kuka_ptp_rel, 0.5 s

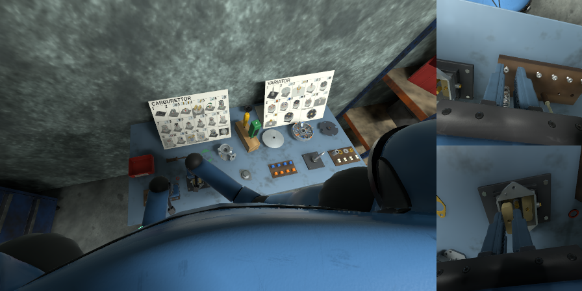R joints -41 4 86 0 -89 41, 363 33 64, 0 0 -100, -1 100 0, 14. L joints -11 -22 109 0 -88 12, 294 176 65, 0 0 -100, -1 100 0, 19. Torso joints 845. Base. Camera 93 -13 931, 45 -9 -89, -20 -98 0

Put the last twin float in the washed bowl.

R: PTP_REL {A1 0.25, A2 -0.13, A3 -1.07, A4 0.01, A5 1.20, A6 -0.26}
R: GRIP(8.9)
